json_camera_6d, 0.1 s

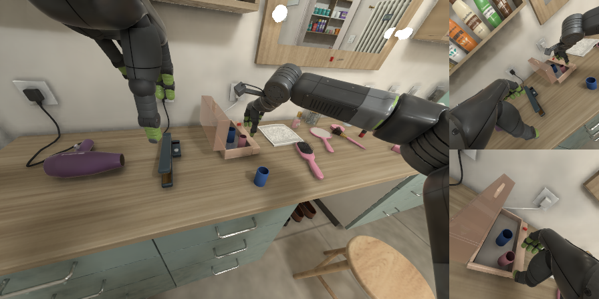R 95 -81 569, -11 76 64, -12 -65 75, 53, tips 15 13 124, 21 80 125, 4 81 125, -12 81 122, -27 84 110. L -88 -57 205, -7 68 73, 11 73 -67, 83, tips 15 2 125, 21 -95 126, 4 -97 125, -12 -97 122, -28 -98 106. Camera 1179, 9 -78 -61
{"right": {"position": [0.095, -0.081, 0.569], "rotation": [-0.987, -0.008, -0.161, -0.118, -0.649, 0.752], "gripper": 0.053, "thumb": [0.015, 0.013, 0.124], "index": [0.021, 0.080, 0.125], "middle": [0.004, 0.081, 0.125], "ring": [-0.012, 0.081, 0.122], "little": [-0.027, 0.084, 0.110]}, "left": {"position": [-0.088, -0.057, 0.205], "rotation": [0.991, -0.032, 0.127, 0.110, 0.732, -0.673], "gripper": 0.083, "thumb": [0.015, 0.002, 0.125], "index": [0.021, -0.095, 0.126], "middle": [0.004, -0.097, 0.125], "ring": [-0.012, -0.097, 0.122], "little": [-0.028, -0.098, 0.106]}}

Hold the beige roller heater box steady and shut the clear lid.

{"right": {"position": [0.115, -0.078, 0.567], "rotation": [-0.948, 0.085, -0.306, -0.282, -0.667, 0.689], "gripper": 0.055, "thumb": [0.015, 0.012, 0.124], "index": [0.021, 0.082, 0.125], "middle": [0.004, 0.082, 0.125], "ring": [-0.012, 0.082, 0.122], "little": [-0.027, 0.084, 0.110]}, "left": {"position": [-0.089, -0.063, 0.250], "rotation": [0.998, 0.001, 0.061, 0.036, 0.786, -0.617], "gripper": 0.069, "thumb": [0.015, -0.007, 0.125], "index": [0.021, -0.087, 0.126], "middle": [0.004, -0.087, 0.125], "ring": [-0.012, -0.087, 0.122], "little": [-0.028, -0.089, 0.109]}}
